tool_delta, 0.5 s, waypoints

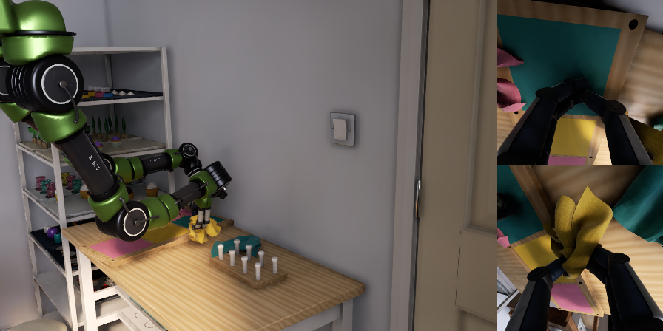R -183 533 1545, -20 95 25, 45 31 -84, 0, tips 0 -9 147, 12 2 144, -12 1 144. L -188 564 1717, -1 100 0, 73 0 -68, 0, tips 0 -5 141, 12 4 143, -12 4 143. Base. Camera 1383, -1 21 98, 100 3 0

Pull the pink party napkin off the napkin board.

R500500500500500500500t500537475i500479489m500480487 L500501509500501500500t500510505i500492503m500492504 B500500500
